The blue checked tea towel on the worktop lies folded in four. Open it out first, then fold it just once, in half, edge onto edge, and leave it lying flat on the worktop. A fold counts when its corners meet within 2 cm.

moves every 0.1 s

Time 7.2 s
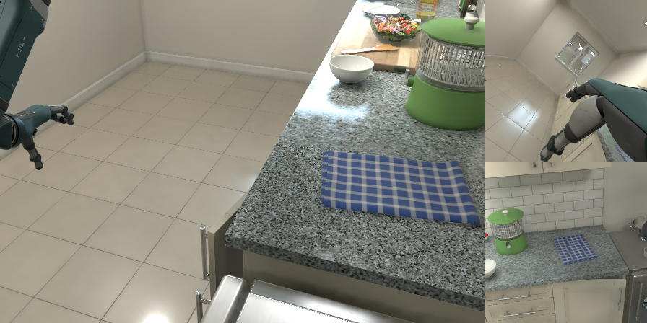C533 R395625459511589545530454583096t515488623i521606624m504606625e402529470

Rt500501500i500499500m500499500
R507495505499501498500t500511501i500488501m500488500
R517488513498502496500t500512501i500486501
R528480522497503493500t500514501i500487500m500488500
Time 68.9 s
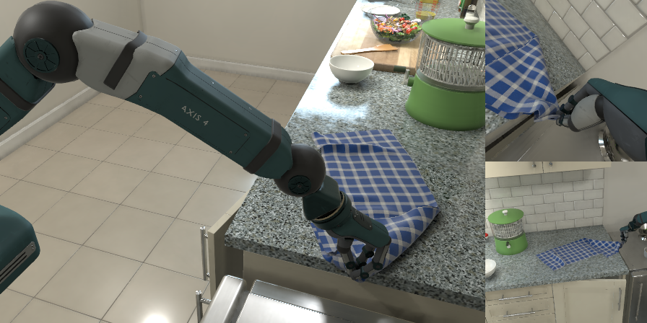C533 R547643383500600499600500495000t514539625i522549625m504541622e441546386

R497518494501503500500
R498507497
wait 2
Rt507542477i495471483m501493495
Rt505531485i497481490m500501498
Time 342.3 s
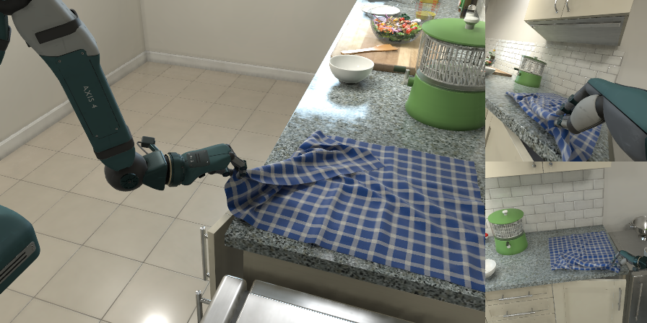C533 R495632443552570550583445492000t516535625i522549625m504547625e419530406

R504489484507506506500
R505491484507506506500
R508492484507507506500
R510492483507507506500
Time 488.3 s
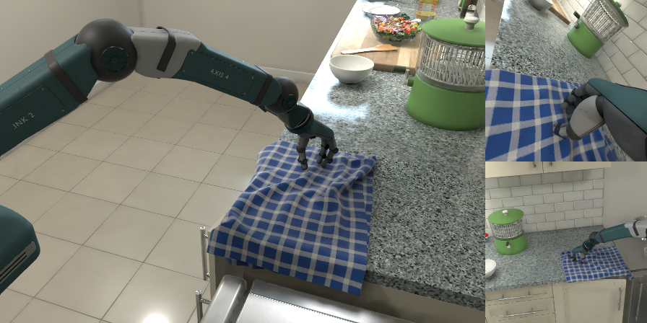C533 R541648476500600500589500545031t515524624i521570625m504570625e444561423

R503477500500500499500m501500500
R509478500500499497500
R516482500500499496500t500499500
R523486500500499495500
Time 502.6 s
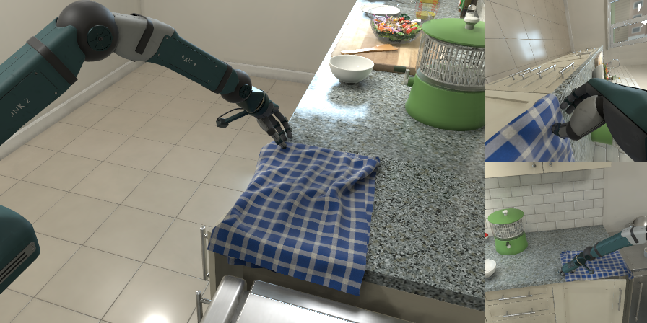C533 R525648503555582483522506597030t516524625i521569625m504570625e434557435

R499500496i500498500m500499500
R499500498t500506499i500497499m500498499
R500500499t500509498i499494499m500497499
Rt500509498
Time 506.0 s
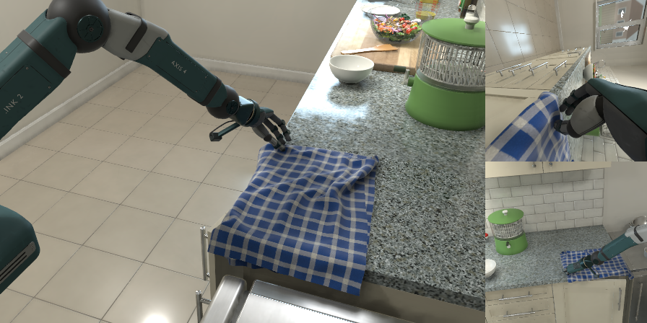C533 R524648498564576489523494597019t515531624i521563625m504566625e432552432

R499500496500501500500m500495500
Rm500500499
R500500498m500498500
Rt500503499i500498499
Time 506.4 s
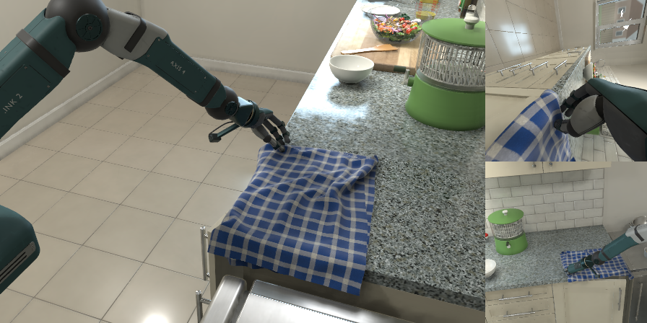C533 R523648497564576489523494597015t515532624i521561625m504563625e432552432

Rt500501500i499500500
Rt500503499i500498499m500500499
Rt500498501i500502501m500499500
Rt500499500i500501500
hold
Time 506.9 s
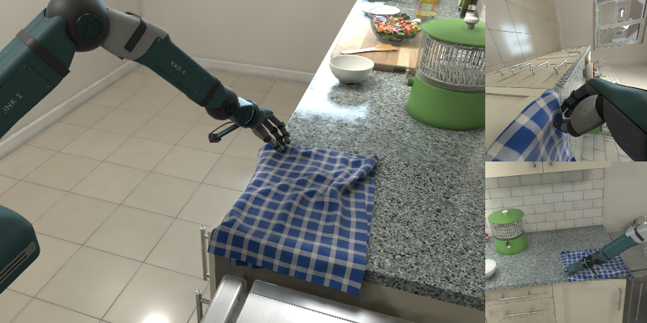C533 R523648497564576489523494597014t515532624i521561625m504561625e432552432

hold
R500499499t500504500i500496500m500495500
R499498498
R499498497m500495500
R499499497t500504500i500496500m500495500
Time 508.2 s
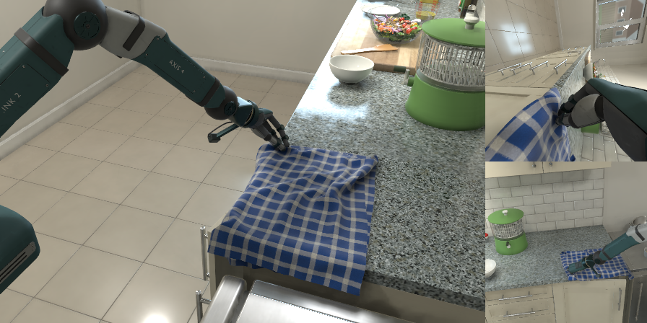C533 R523647496564576489523494597000t515540626i522552626m504548626e431551431

Rt501508497i499492497m500497498
Rt501512496i499490497m500496498
Rt503522491i498484493m501493496
Rt505535483i496475488m502489494
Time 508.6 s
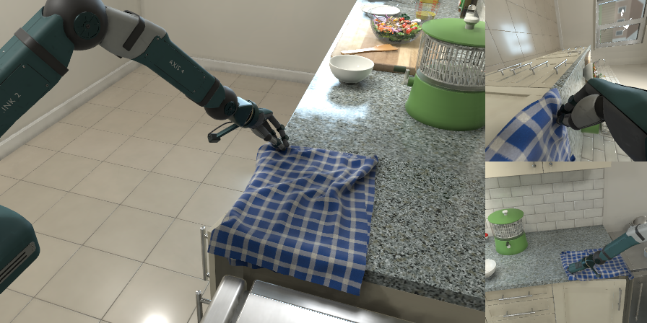C533 R523647496564576489523494597000t514543624i521545624m504546625e431551431

Rt507541475i495472484m502487491
hold
Rt508536478
R500499500
hold
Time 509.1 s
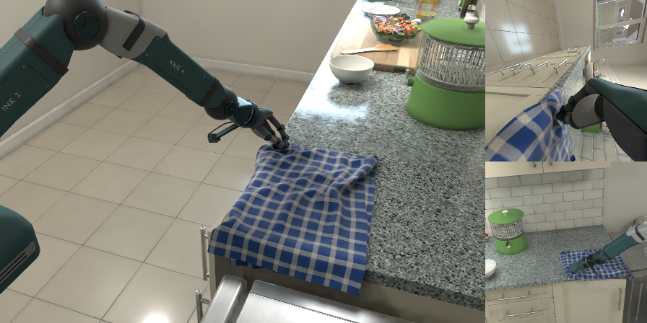C533 R523647496564576489523494597000t513547622i521543623m503547625e431551431

hold
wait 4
R500494502
R500489504
R500485504
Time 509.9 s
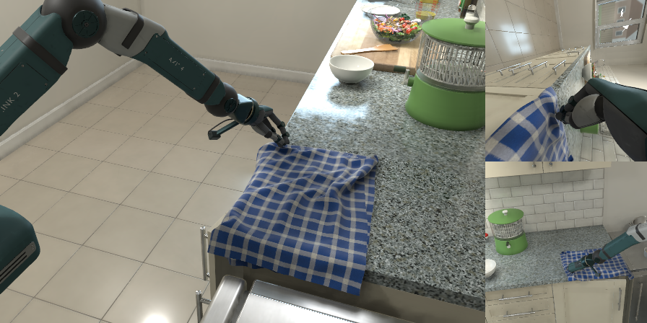C533 R523645496564576489523494597000t513547622i521543623m503547625e431550431

R500486504500500500500
R501486504
R501487504500500500500
R500492502t502495502i500507502m501503500
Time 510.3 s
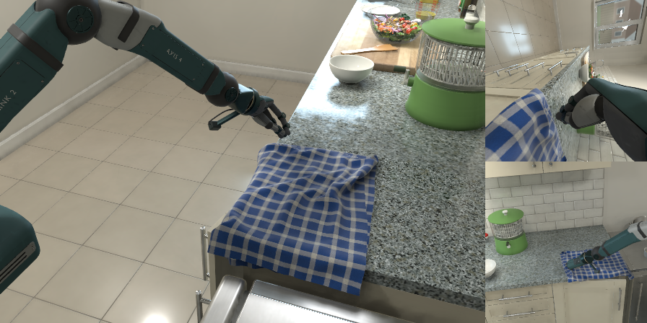C533 R523640498564576490523494597000t513547622i521543623m503547625e429548430

hold
Rt503502500i499501500m501500499
R500500501t506525488i498484492m501491495
Rt507530483i497479489m501488493
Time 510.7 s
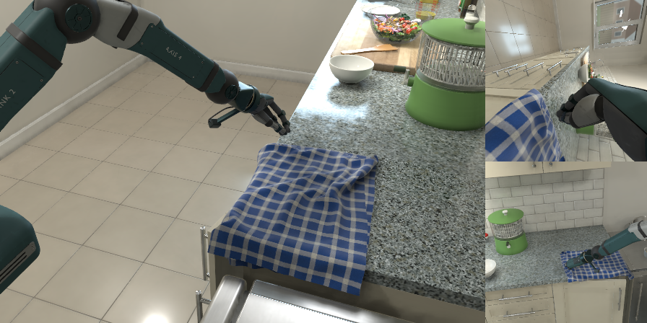C533 R523639498564576490523494597000t512548623i521548625m504551626e429548430

Rt506524487i498483491m501489494
Rt506520490i498486493m501490495
Rt506521489i498486493m501490494
hold
Rt505520490i498487493m501490495
Rt506521489i498486492
Rm501489494
Rt506523488i498485492
Rt506525486i498483491m500488493
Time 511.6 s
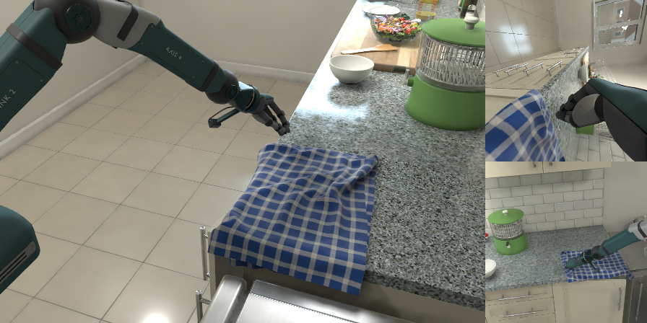C533 R523639498564576490523494597000t513550622i522546624m505552626e429548430

Rt506526485m500487493
Rt506523487i497485492m500488494
R500500500500500501500t506520489i498488493m502491494
R501501499500502503500t505506496i500499498m502500497
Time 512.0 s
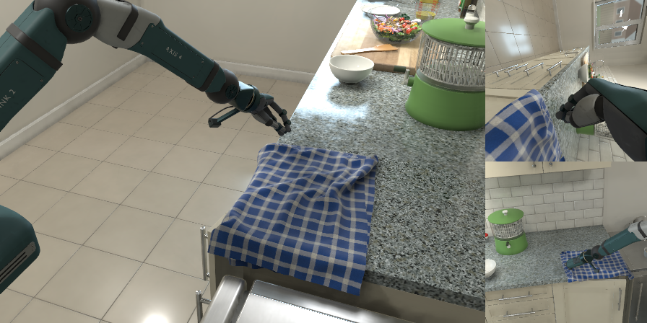C533 R523639498564576489523494597000t512550622i522545623m502551625e429548430

R502502498501503505500t503483502i501517503m501514501
R503502498502504506500t503470503i500526502m500521501
R503501498502504506500t503470504i501521502m501517501
R502501499502504506500i499516500m501511500
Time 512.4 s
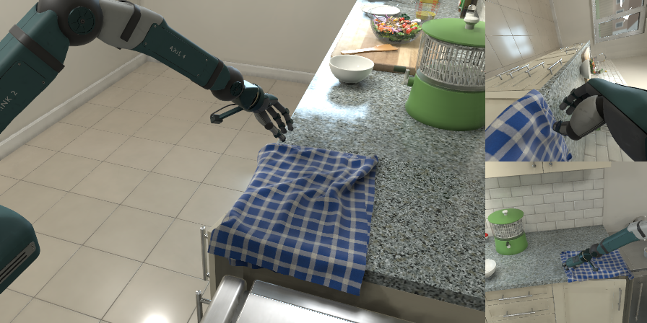C533 R524640498557582487529494595030t515524624i522568625m503570626e430549430

R502501499502504506500t500493500i499507500
R502500499501504506500
R503501499501504506500
R503501499502505505500
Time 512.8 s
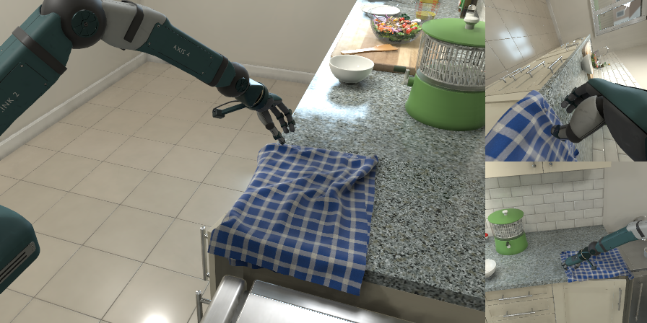C533 R525640497549586486536495593038t515520624i521574625m504573626e431550430

R502502499502505505500
R502501499501505506500
R502503499501504505500
R502508499501504504500
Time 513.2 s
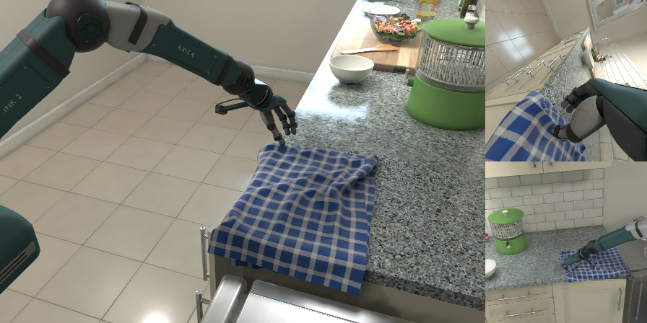C533 R525642497541590485542496591038t515520624i521574625m504573626e432552431

R501513498501503503500
R500514499
R499512500
hold
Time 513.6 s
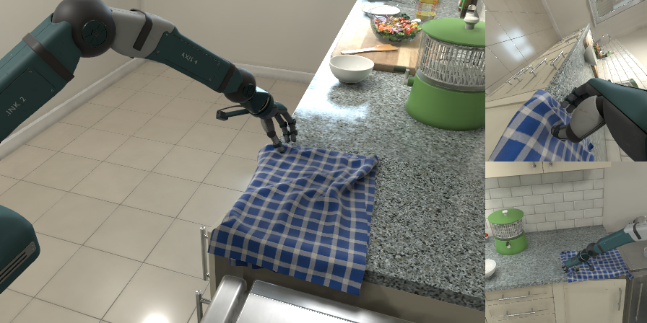C533 R525647496539591485544497590038t515520624i521574625m504573626e434554432

R499502500
hold
hold
R501503501
R502506502
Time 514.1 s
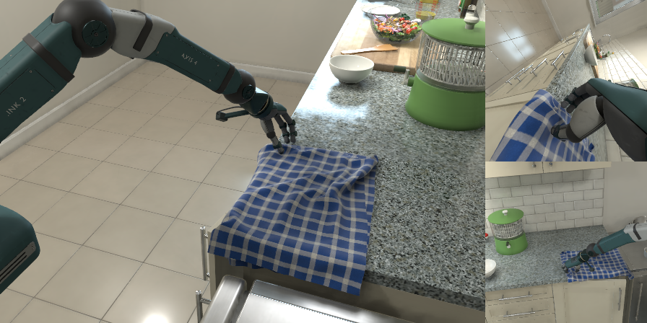C533 R525647496539591485544496590038t515520624i521574625m504573626e434554432

R502506502
hold
hold
hold
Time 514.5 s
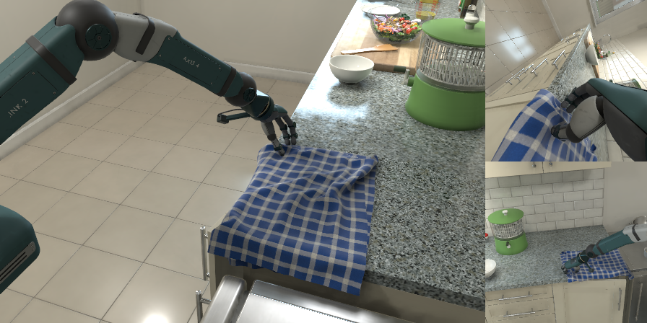C533 R526649497539591485544496590038t515520624i521574625m504573626e435556432

hold
R500500498t500506500i500494500m500494500
R499499497t500512500i500488500m500488500
R498499496t500502500i500499500m500499500
R498500496t500506499i500497499m500498499
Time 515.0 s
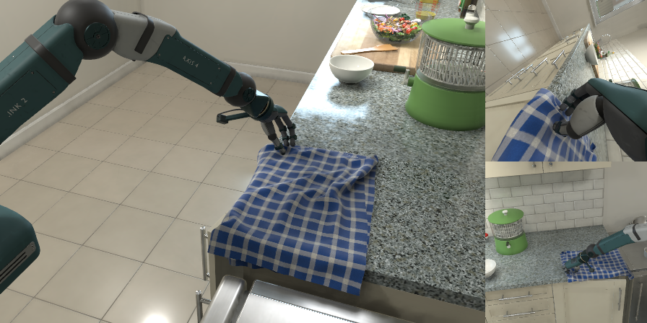C533 R525649496539591485544496590023t515528624i521566626m504566626e435555432

R498501496t501509498i500495499m500497499
R498501496i500492499
hold
R499500498t500504499m500498499
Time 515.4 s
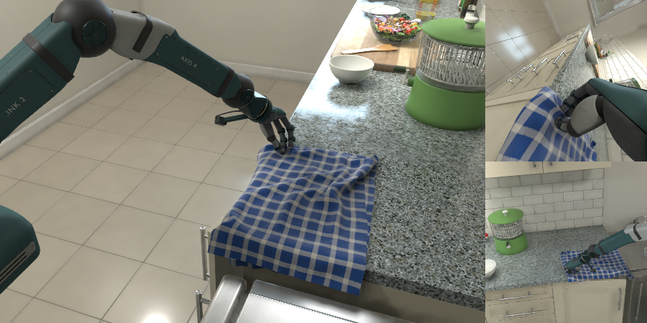C533 R525649495539591484544497590011t516536622i521561624m504563625e434554431

Ri500498499m500498499
hold
Rt499494502i500502501m500500501
Rt499496502m500502501
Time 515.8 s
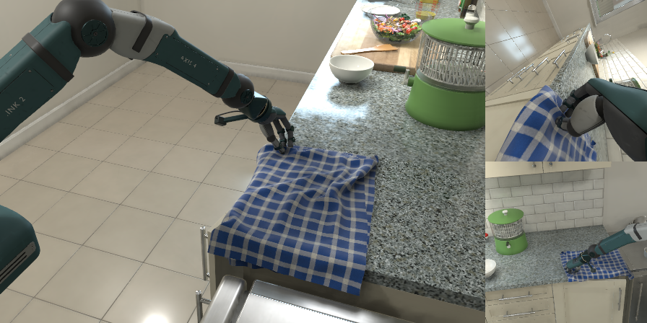C533 R525649494539591484544497590011t516535623i521560624m504562625e434554431

Rt500501500i500499500m501500500
Rt500499500i500501500m501500500
R500500499t500502501i500497501m500496501
R500500498500501501500i500498501
R499501497i500496500m500496500
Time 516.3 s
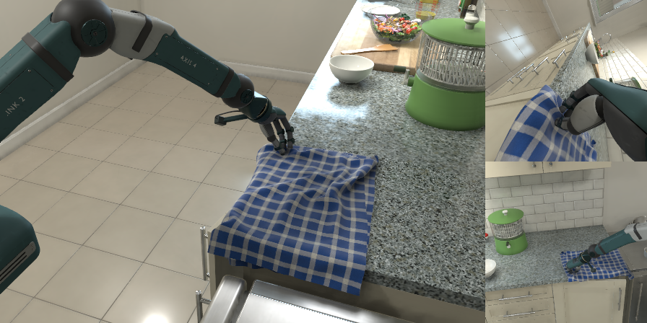C533 R524649494539591484545497589008t516536624i521559626m504559626e434554431

R499502497500500500500t500504500i500494500m500494500
Rt500505500
Ri500494500m500495500
Rt499505500i500493499m500494499
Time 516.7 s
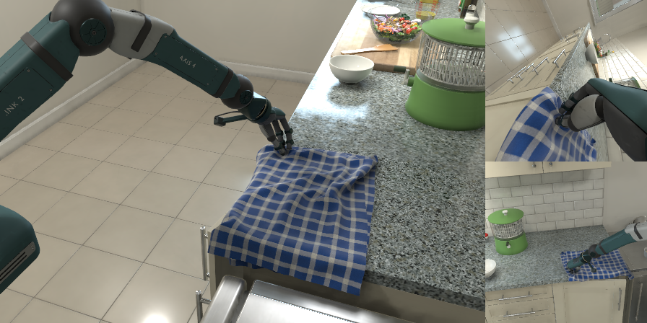C533 R524649493539591484544496590001t516538625i521554626m504554626e434553431

R500502499t499507499i500493498m500494499
Rt500507499i500493498m500494499
Rt501506498i499495499m500498499
Rt501511497i499493498m500497498
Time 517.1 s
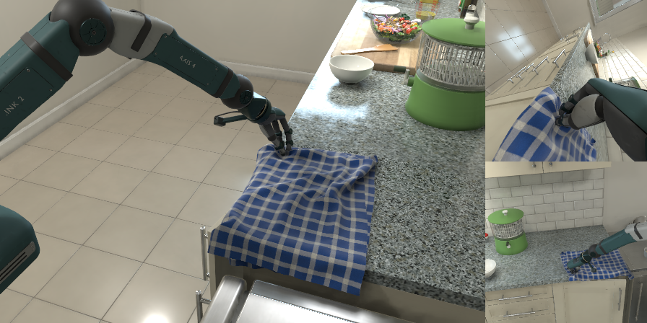C533 R524649493539591484544497589000t515538626i522552626m504552626e434553431

Rt501515495i498490496m501495497
hold
Ri499491497
Rt502515495
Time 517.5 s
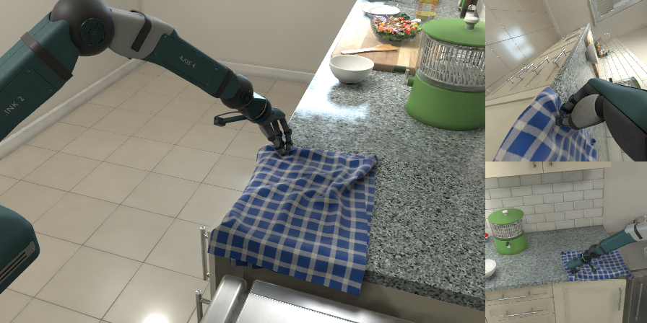C533 R524649493539591484544497590000t514538626i521552626m505551626e434553431

Rt504526489i499483492m500491495
Rt506539480i497474487m500487493
Rt507545474i498470483m501485491
hold
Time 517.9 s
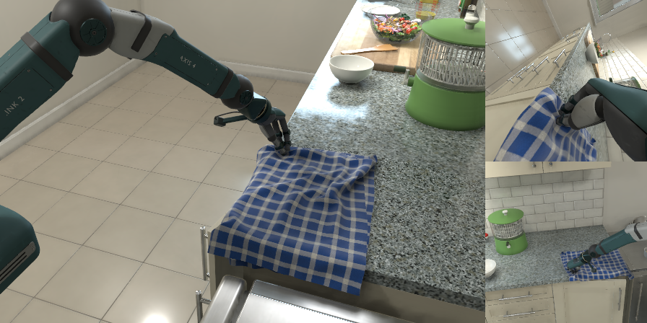C533 R524649493539591484544497590000t514540625i521551626m506551626e434553431

hold
hold
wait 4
R500496501
R500490503
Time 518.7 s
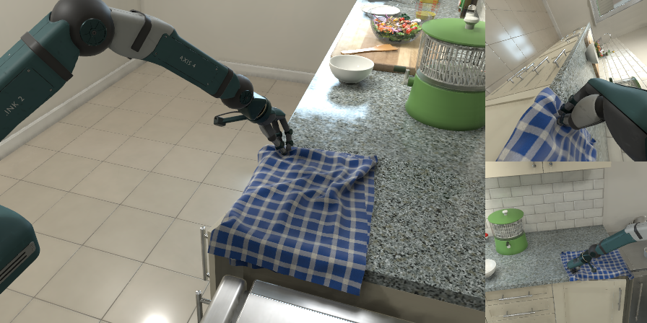C533 R524649493539591484544497590000t513541625i521550626m503550625e434553431

R500485504
R500484504
R500485505500499500500
R501486505
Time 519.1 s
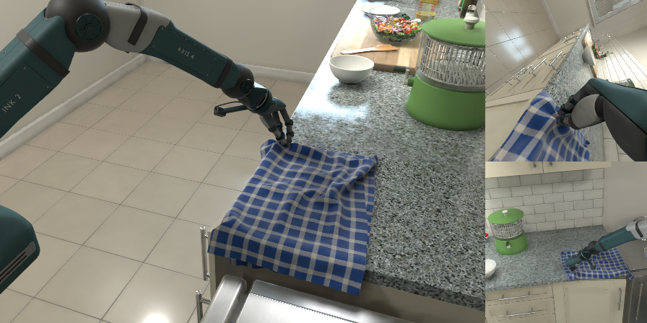C533 R524643495539591484544497590000t512541625i521550625m503550625e432551430

R501492503
hold
R500500500
hold
hold
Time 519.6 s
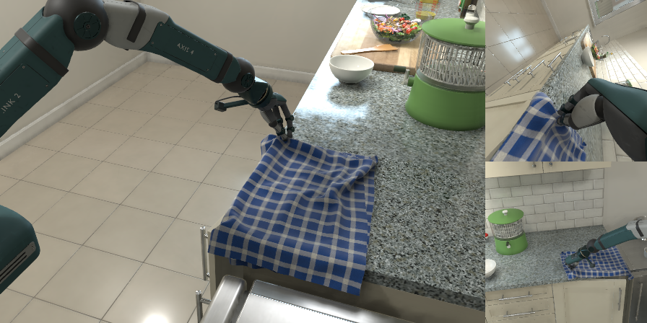C533 R524640496539591484544497590000t512541625i521550625m503550625e432551430

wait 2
R496499501
R493497503500499500500
R491496504
R491496503500499500500
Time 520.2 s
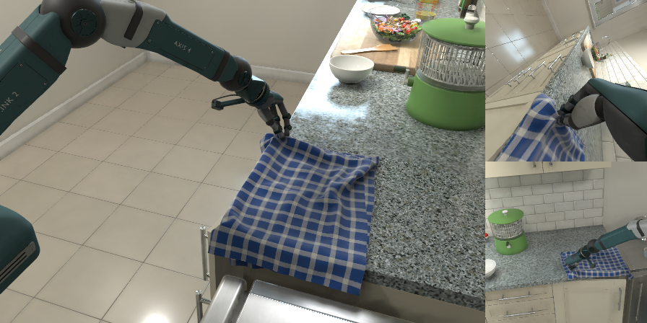C533 R522640497539591485543497590000t512541625i521550625m503550625e431549430

R491497502500499500500
R491496502500499500500
R491497502500499500500
R492497502500499500500
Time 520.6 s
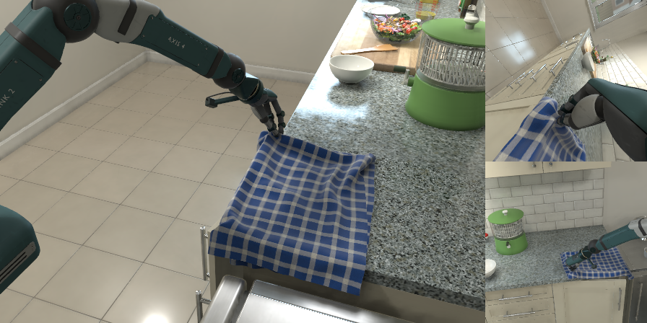C533 R518638498539591486541497591000t512541625i521550625m503550625e429547430

hold
R498499501
hold
hold
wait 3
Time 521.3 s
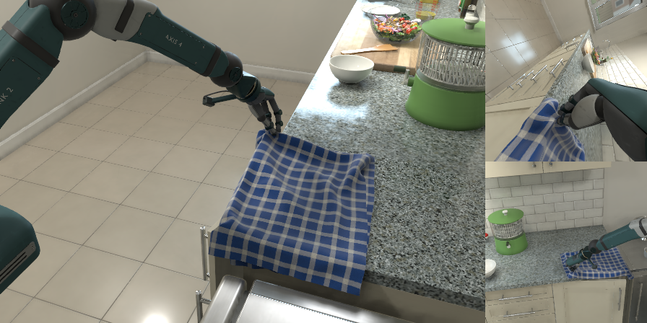C533 R517638498539591486541497591000t512541625i521550625m503550625e428546430

R497501502500499500500
R494501504
R492500504500499500500
R492499503500499500500
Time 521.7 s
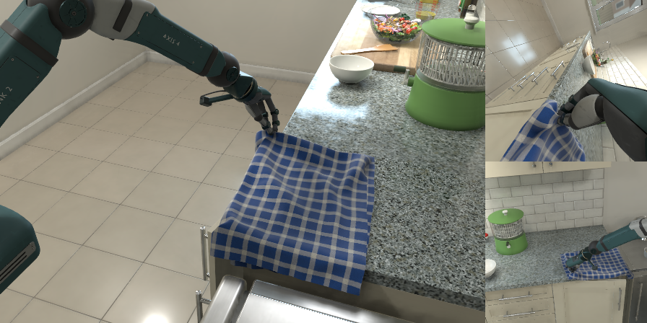C533 R515638499540591486539497592000t512541625i521550625m503550625e427546430

R493499503500499500500
R493500504500499500500
R496500503500499500500
hold
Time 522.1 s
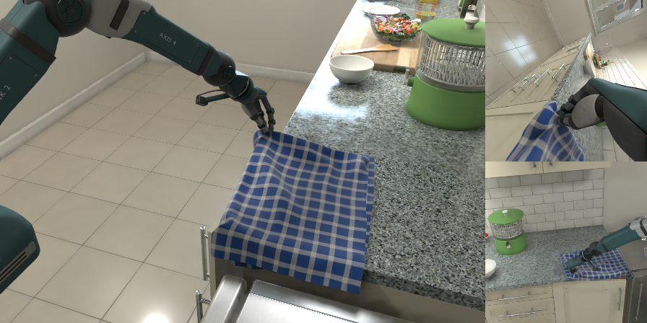C533 R513638500540591487538497592000t512541625i521550625m503550625e426545430

hold
hold
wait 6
R497499501
R495499503500499500500
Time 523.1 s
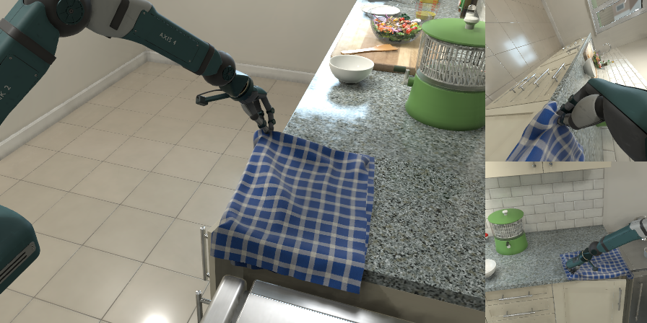C533 R513638501540591487538497592000t512541625i521550625m503550625e426545430

R494498504
R495498504500499500500
hold
R499500501
